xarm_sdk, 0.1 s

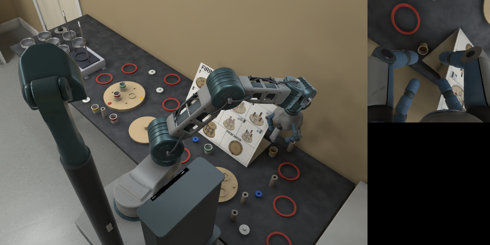R -132 -580 962, 11 -10 -99, 99 1 11, 56, tips 0 -38 158, 37 0 157, 0 37 158, -38 0 158. Base. Camera -419 260 1907, 47 -48 -74, -71 -70 0
arm.set_servo_cartesian([-131.7, -579.5, 961.8, 173.6, 5.7, 89.9])
arm.set_gripper_position(299)
arm.move_thumb(0.0, -37.9, 157.7)
arm.move_index(37.4, 0.0, 157.5)
arm.move_middle(0.0, 37.5, 157.8)
arm.move_ring(-37.9, 0.0, 157.9)
base.move(0.0, 0.0, 0.0)

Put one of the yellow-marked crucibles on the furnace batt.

arm.set_servo_cartesian([-131.0, -579.9, 952.6, 174.1, 6.1, 89.8])
arm.set_gripper_position(297)
arm.move_thumb(0.0, -38.5, 157.6)
arm.move_index(37.8, 0.0, 157.4)
arm.move_middle(0.0, 37.2, 157.7)
arm.move_ring(-37.8, 0.0, 157.9)
